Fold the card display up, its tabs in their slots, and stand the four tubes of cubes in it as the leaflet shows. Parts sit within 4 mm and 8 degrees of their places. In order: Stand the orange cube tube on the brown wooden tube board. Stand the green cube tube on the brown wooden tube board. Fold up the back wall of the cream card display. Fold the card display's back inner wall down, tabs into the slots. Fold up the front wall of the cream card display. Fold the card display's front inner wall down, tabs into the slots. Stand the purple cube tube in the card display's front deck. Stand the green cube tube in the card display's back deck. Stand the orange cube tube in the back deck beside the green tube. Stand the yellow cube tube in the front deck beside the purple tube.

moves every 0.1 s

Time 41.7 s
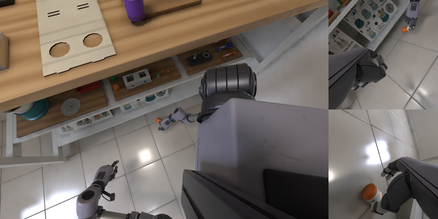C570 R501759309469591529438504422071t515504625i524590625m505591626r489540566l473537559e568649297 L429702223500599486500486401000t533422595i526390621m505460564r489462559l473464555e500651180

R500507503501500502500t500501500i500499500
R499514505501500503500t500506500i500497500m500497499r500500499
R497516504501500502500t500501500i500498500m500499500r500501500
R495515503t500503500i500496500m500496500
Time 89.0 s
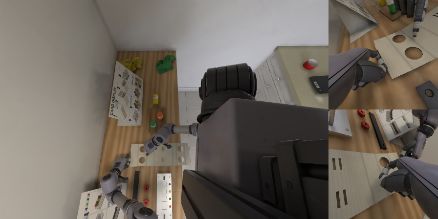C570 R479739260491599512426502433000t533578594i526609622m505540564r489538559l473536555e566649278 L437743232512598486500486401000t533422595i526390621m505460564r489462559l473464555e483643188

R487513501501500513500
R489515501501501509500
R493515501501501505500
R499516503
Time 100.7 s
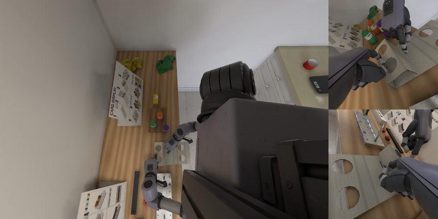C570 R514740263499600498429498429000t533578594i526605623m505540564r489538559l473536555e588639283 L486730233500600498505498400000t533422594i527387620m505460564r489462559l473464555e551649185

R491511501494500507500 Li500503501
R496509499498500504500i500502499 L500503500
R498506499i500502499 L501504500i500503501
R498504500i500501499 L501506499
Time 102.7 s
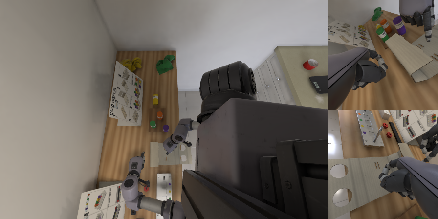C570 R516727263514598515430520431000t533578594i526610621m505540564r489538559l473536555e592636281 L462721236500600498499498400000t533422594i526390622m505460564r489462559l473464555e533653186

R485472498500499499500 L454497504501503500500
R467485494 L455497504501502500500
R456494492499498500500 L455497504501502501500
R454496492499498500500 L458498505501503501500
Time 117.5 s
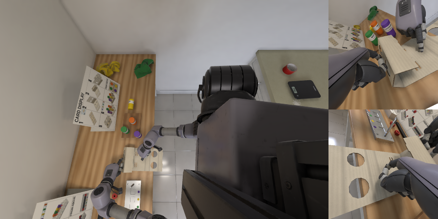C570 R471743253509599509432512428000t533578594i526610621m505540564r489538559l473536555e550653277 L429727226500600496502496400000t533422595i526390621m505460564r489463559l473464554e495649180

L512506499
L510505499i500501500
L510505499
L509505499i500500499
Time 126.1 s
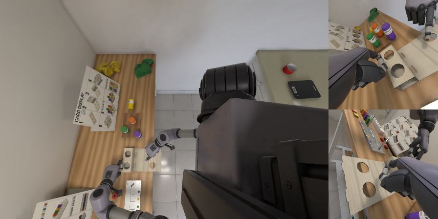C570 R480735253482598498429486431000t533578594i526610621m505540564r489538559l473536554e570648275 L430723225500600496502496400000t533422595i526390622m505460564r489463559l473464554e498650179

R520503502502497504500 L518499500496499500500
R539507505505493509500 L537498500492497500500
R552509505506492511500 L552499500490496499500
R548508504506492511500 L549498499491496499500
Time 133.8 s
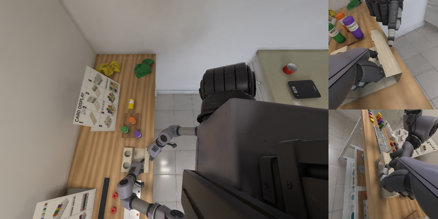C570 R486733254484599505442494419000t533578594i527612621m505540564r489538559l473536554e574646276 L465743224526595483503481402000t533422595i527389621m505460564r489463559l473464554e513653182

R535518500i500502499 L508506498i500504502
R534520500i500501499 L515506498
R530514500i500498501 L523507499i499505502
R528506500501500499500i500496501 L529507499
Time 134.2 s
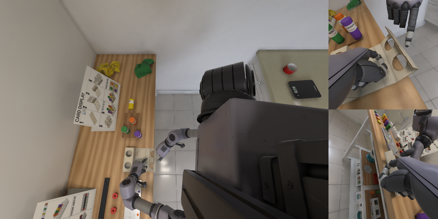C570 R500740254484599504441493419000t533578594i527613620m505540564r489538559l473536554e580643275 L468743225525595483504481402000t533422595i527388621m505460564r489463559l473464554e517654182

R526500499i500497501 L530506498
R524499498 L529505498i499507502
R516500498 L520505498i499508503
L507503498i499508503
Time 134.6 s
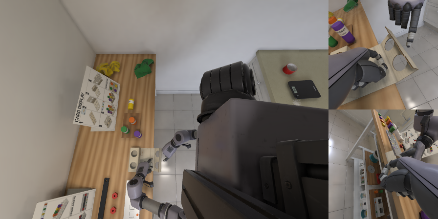C570 R509740253484599505441495419000t533578594i526610621m505540564r489538559l473536554e586639274 L477743225525595483504481402000t533422595i527388620m505460564r489463559l473464554e526654182

L496489499496502500500i499508503
L488472500496502502500i499509503
L481462501498501506500i500499500
L479462501499501508500i501495498
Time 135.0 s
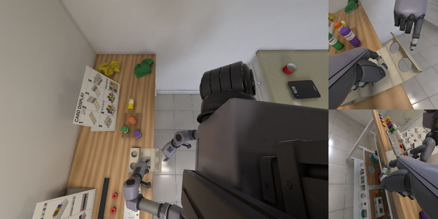C570 R509740253484599505441495419000t533578594i527610621m505540564r489538559l473536554e586639273 L472733225521596480503479402000t533422595i526395623m505460564r489463559l473464554e529654183

L477471500499501509500i501495498
L473480500500500510500
L465491499500500509500
L462502498500500508500i500499500
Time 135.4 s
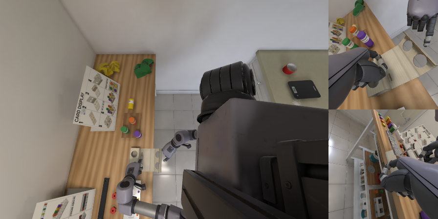C570 R509740253484599505441495419000t533578594i527610621m505540564r489538559l473536554e586639273 L460724224507598479506479402000t533422595i526391621m505460564r489463559l473464554e526654183

L470510499500500506500
L484514499500500503500
L494513499
L498510497
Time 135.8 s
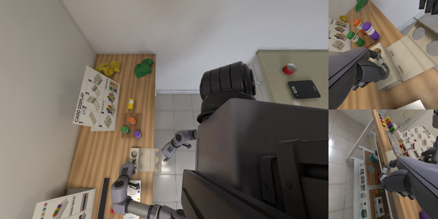C570 R509740253484599505441495419000t533578594i527610621m505540564r489538559l473536554e586639273 L450728224502598480507479402000t533422595i526390621m505460564r489463559l473464554e519654183

L500510496
L501512495
L501512496i500502501
Li500504501
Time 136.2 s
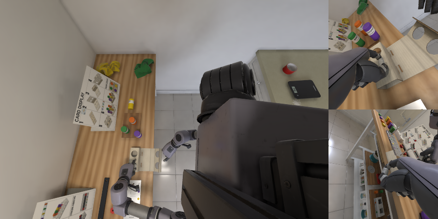C570 R509740253484599505441495419000t533578594i527610621m505540564r489538559l473536554e585640274 L450729223502599484506484402000t533422595i527386620m505460564r489463559l473464554e518654181

hold
Li499506502
Li500504502
Li499507503
R494503502500500501500 L502509498i499505502
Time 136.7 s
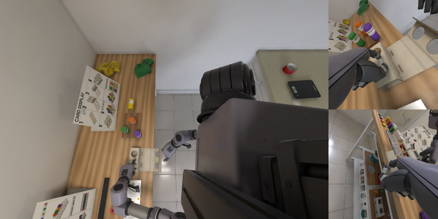C570 R509740253484599505441495419000t533578594i527610621m505540564r489538559l473536554e586640274 L450730223502599485506485401000t533422595i527386619m505460564r489463559l473464554e518654180

R482509503500500502500 L504509498i499506503
R474514503 L506509498
R476516501 L507509498i499507503
R480514501 L508510498i499510504
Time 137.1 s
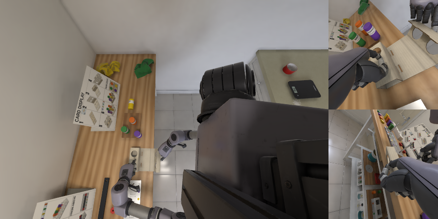C570 R501745253482598504443493418000t533578594i526608622m505540564r489537557l473536554e578644274 L450729223501599484508484402000t533422595i527386620m505460564r489463559l473464554e519654180

R475514502 L508510498
R473512502 Li499511504
R479508501i500504499
R491501500i500501500r500501501 Li500498499
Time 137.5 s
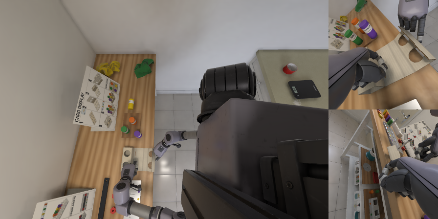C570 R492749254481598505442493419000t533578594i526611621m505540564r489537559l473536554e569648275 L452732222502598481507481402000t533422595i526396623m505460564r489463559l473464554e520654181

R495496499 Li501495498
R497494499i500499500 Li501495498
R498494499r500499500
R499494500
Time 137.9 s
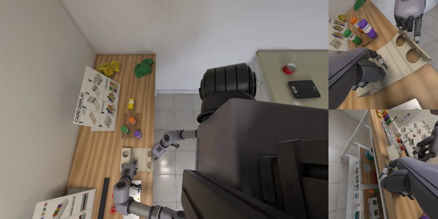C570 R490746254482598505442494419000t533578594i526610621m505540564r489538559l473536554e569648275 L452732222502598479507479402000t533422595i526391621m505460564r489463559l473464554e520654181

R500496501
R499497501
R497497501500500499500
R496497501500500497500
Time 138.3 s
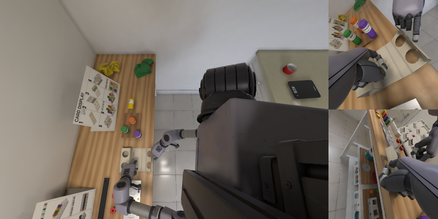C570 R490745254483598505442494419000t533578594i526610621m505540564r489537559l473536554e570648276 L452732222502598479507479402000t533422595i526390621m505460564r489463559l473464554e520654181

R495496501499500496500
R495495500499500496500
R495495500500500496500
R494494500500500495500
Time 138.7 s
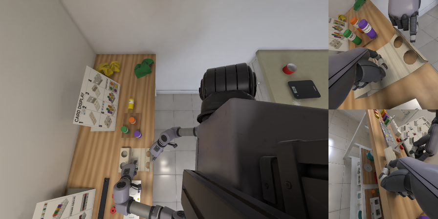C570 R488743254489599505441497419000t533578594i526610621m505540564r489537559l473536554e569649277 L452732222502598479507479402000t533422595i526390621m505460564r489463559l473464554e520654181

R492493500500500494500
R493495500500500494500
hold
hold
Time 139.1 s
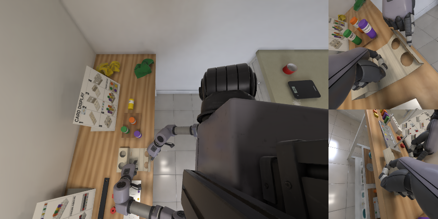C570 R486741254496600505441502419000t533578594i526610621m505540564r489537559l473536554e566650278 L452732222502598479507479402000t533422595i526390621m505460564r489463559l473464554e520654181

hold
R520501503500499504500 L501513504500500503500
R539501505500498508500 L501524508500501506500
R545503504500498509500 L504525507
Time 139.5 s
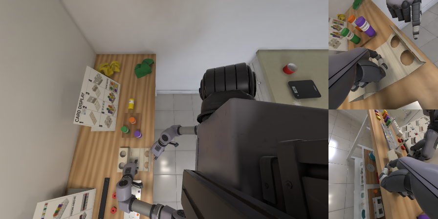C570 R494741255491599504442498418000t533578594i526610621m505540564r489537559l473536554e573647278 L452737224498598479507479402000t533422595i526390621m505460564r489463559l473464554e519654182

R536503501500499508500 L500520503
R532504500500500507500 L497516499500500501500
R530504500500500506500 L501513497
R519503501501500504500 L509512496
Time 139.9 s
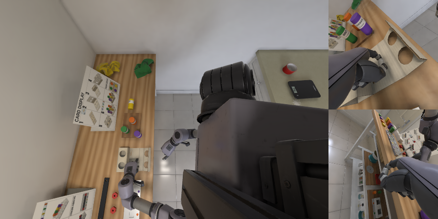C570 R508742255480598503444491418000t533578594i526610621m505540564r489537559l473536554e584641275 L452742225497598482507482402000t533422595i527389621m505460564r489463559l473464554e517654182

L517511498
R502500501 L527510499
L536509499
L537508497i500503502
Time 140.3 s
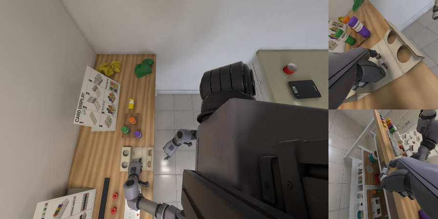C570 R510743256479598504444491418000t533578594i526610621m505540564r489537559l473536554e585640274 L459743225496599483509484402000t533422595i527385619m505460564r489463559l473464554e525654182

L536507496
L535507497i499506503
L532507499i499510504
L521507500i499511505
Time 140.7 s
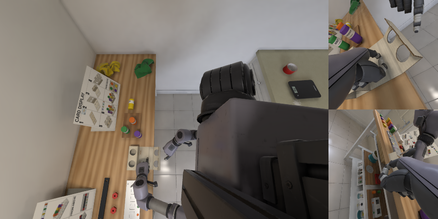C570 R510743256479598504444491418000t533578594i526610621m505540564r489537559l473536554e585640274 L471743225496598483509483402000t533422595i527382618m505460564r489463559l473464554e536653182

Li499512505
L506507497i499512505
Li499514505
Li498515505
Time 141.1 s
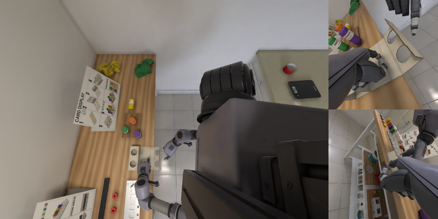C570 R509743256479598504444491418000t533578594i526610621m505540564r489537559l473536554e585640274 L472743225496599483509484402000t533422595i527384619m505460564r489463559l473464554e537653182

Li498516505
L506508496i498516505
hold
R502500498 Li498516505
R502500497 Li498517505
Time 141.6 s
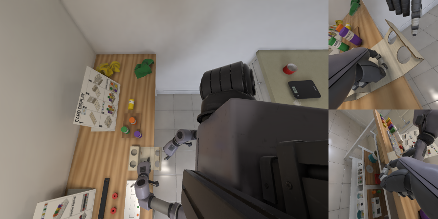C570 R510743255479598504444491418000t533578594i526610621m505540564r489537559l473536554e585640274 L472743225496599484509484402000t533422595i527386620m505460564r489463559l473464554e537653182

hold
Li498518506
hold
Li498519506
R497502500499500501500 L507508494i498520506
R489505502499502502500 L510508494i498521506
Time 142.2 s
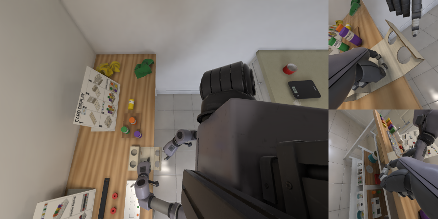C570 R509743255478597504444491418000t533578594i526610621m505540564r489537559l473536554e585640274 L472743226496599484509484402000t533422595i527387620m505460564r489463559l473464554e537653182

R483508503500502502500 L512508494
R483510502500501502500 L513509495i498520505
R483510501 L512510495i498519505
R484510500 L509512495
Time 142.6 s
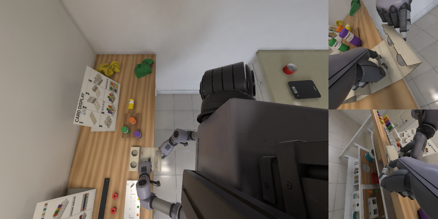C570 R502746256475597504443488419000t533578594i526608622m505540564r489537558l473536554e578644275 L474743226496599484510485402000t533422595i526392622m505460564r489463559l473464554e539653182

R478511501r500501500 L506513495i498517504
R473510501i500504499
R475508501i501506498
Rr500501502 Li499513503
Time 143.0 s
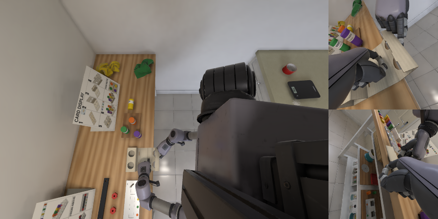C570 R497749256473596503446487417000t533578594i526606623m505540564r489537557l473536554e573646275 L473742226495599486510486402000t533422595i526396623m505460564r489463559l473464554e538653182

hold
Ri501506498r500501503 Li499511502
Ri501506497 Li499510502
R492502499500504497500i501506497r500502503 Li499509502
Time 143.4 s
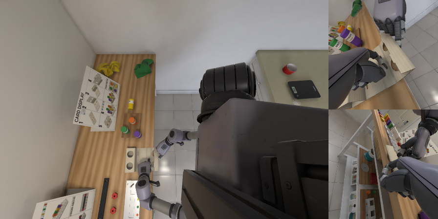C570 R496749257473596504445488417000t533578594i526608623m505540564r489537558l473536554e572647275 L473742226495599486510486401000t533422595i526396623m505460564r489463559l473464554e538653182

R495502499 Li499506502
R509499498i501509496 Li500505502
R527495498r500501503 L510513494i500504501
R538491499499499498500 L516512496
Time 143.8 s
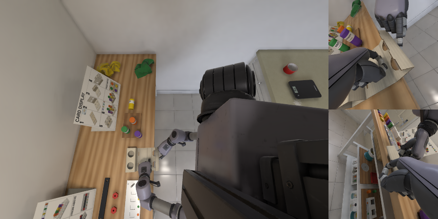C570 R501748256474596505443489418000t533578594i527614619m505540564r489539560l473536554e577645274 L473743225496599486509486401000t533422595i526394623m505460564r489463559l473464554e539653182

R536488501500496500500i500497501r500499499 L523511498i500505501
R522491501500497501500i500495502r500499498 L528509499i500504502
R510497500 L527508498i500503502
Ri500498501 L517508498i500503502
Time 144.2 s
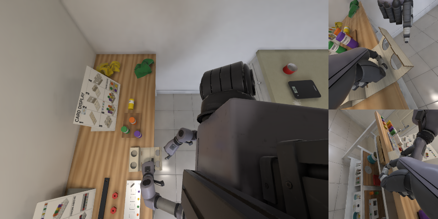C570 R510744257473596504447488416000t533578594i527611620m505540564r489538559l473536554e585640274 L480742226496599484509485402000t533422595i526392622m505460564r489463559l473464554e545652183

L508505498494502498500i500503501
L500493499495499493500i500504501
L492479500496496488500i500504501
L479467502497497492500i500498499
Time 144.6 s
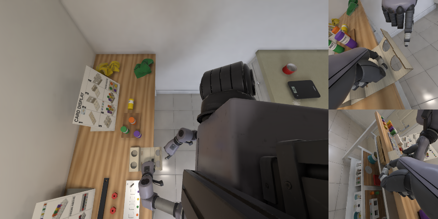C570 R511744257473596504446488416000t533578594i526610621m505540564r489538559l473536554e585640274 L480738226505598481510481402000t533422595i526395623m505460564r489463559l473464554e543652184

L473465502498499497500i501495498
L470468500499499500500
L466475498499500501500
L459487497499500503500i500499500
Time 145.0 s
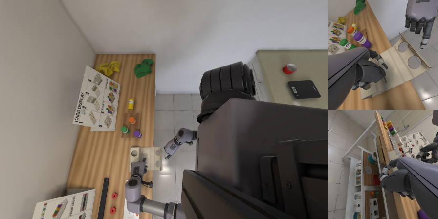C570 R511744257473596503446488416000t533578594i526610621m505540564r489538559l473536554e585640274 L467724226507598480511479403000t533422595i526391621m505460564r489463559l473464554e535653185

L458501497500500503500
L468511497500500503500
L480515498
L493514498
